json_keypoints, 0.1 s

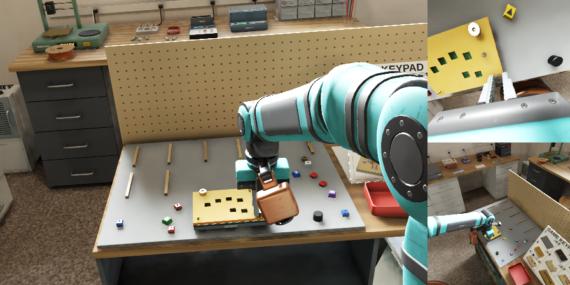R 668 -113 787, 0 0 -100, -42 -91 0, 17. Base. Camera -30 287 1412, 81 -34 -49, -42 -91 -6
{"arm": {"points": [667.0, -113.0, 907.3, 675.3, -95.8, 787.4, 659.8, -129.6, 787.2]}, "base": [0.0, 0.0, 0.000]}

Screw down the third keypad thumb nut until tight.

{"arm": {"points": [666.9, -112.5, 907.1, 678.9, -100.4, 787.1, 655.9, -124.5, 787.0]}, "base": [0.1, 0.0, 0.000]}
